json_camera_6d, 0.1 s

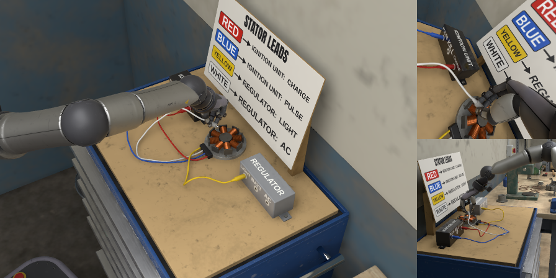R 9 -46 1447, -1 71 71, 60 -56 57, 6, tips 13 30 104, 20 48 105, 5 49 105, -9 36 47. Base. Camera 1067, 0 -70 -71
{"arm": {"position": [0.009, -0.046, 1.447], "rotation": [-0.798, -0.429, 0.423, 0.602, -0.562, 0.566], "gripper": 0.006, "thumb": [0.013, 0.030, 0.104], "index": [0.020, 0.048, 0.105], "middle": [0.005, 0.049, 0.105], "ring": [-0.009, 0.036, 0.047]}, "base": [0.000, 0.000, 0.000]}

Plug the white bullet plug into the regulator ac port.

{"arm": {"position": [0.003, -0.059, 1.429], "rotation": [-0.853, -0.370, 0.367, 0.522, -0.607, 0.599], "gripper": 0.000, "thumb": [0.016, 0.048, 0.097], "index": [0.018, 0.038, 0.101], "middle": [0.005, 0.041, 0.102], "ring": [-0.009, 0.036, 0.048]}, "base": [0.000, 0.000, 0.000]}
